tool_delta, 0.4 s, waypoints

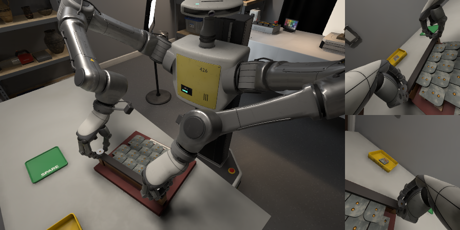R -262 508 431, 0 100 1, -73 1 -68, 17, tips 16 34 134, 26 66 135, 7 68 135, -11 44 65. L -51 507 289, 0 100 1, 90 -1 44, 17, tips 16 -34 133, 26 -67 135, 7 -68 135, -11 -44 65. Base. Camera 589, -2 64 77, 100 4 0

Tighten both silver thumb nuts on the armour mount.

R499500500500500504485t502526491i498488496m499485494r500502496 L500501500500500516484t503470488i497516494m499516493r500499496 B500500500
